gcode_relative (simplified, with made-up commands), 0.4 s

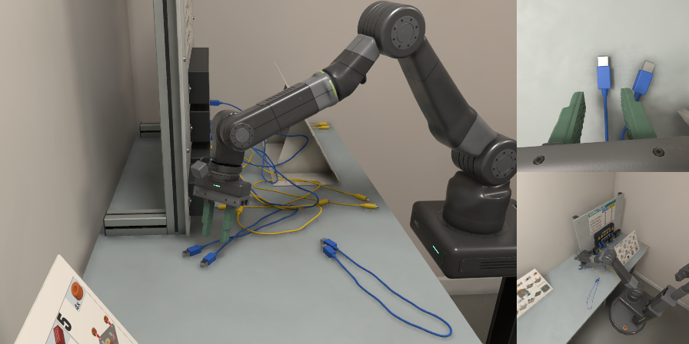R 710 149 58, 16 23 -96, 83 -56 0, 35. Base. Camera 713 1087 613, -9 -91 -40, -100 9 2

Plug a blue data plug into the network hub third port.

G91 G1 X2.2 Y3.1 Z13.9 A4.4 B-3.0 C-0.2 S27.7
